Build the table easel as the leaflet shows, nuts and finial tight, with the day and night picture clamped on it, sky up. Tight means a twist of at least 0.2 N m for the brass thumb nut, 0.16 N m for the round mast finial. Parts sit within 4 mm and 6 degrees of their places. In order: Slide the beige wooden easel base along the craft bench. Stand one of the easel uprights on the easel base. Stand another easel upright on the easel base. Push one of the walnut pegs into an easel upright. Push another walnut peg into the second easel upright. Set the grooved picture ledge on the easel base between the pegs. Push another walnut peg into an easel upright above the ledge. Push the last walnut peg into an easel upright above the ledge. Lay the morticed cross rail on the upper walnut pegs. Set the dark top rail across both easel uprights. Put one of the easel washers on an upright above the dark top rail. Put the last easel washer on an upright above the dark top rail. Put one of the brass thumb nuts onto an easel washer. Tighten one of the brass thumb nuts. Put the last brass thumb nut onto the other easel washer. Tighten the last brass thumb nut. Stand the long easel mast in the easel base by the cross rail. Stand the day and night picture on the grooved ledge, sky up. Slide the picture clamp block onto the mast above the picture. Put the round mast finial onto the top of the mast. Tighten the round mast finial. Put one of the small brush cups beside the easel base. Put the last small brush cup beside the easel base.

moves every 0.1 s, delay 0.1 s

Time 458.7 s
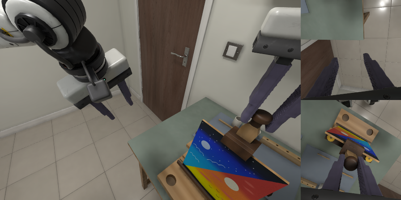C540 R551553290500600500423500564028e610503248 L477572320510593536424530442057e397522301 E515540

R500500501500559500500
R500500501500558500500e494485489
R500500500500558500500
R501500500500559500500e493485488
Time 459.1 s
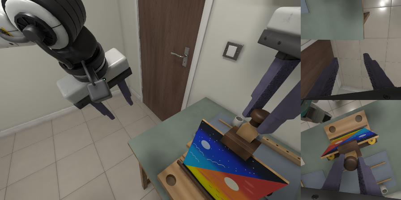C540 R551553290500600500502500600028e608497243 L477572320510593536424530442057e397522301 E515540

R501500500500559500500
R500500500500558500500e490485488
R500500500500558500500
R500500500500559500500
